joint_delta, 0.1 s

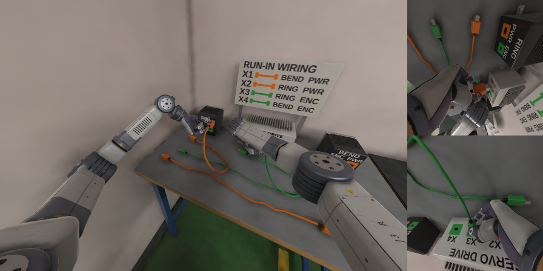R joints 83 -4 -96 41 46 -94 -73, 720 -136 50, 49 -86 -14, -6 13 -99, 4, tips 17 33 124, 16 59 125, 7 46 63, -10 44 55, -22 42 50. L joints 61 41 -40 85 90 -75 147, 669 154 162, 43 -90 -8, 3 -7 100, 7, tips 15 -32 124, 15 -64 125, 7 -45 63, -10 -43 56, -22 -42 51. Torso joints 629. Base. Head 16 36. Camera 131 25 497, 78 22 -59, 28 -96 0

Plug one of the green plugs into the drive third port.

R498489500464498520482496t503535482i506464480m500500500r500500500l501500500 L502496498493499499497493t504464483i507535482m500500500r500500500l500500500 B500500500
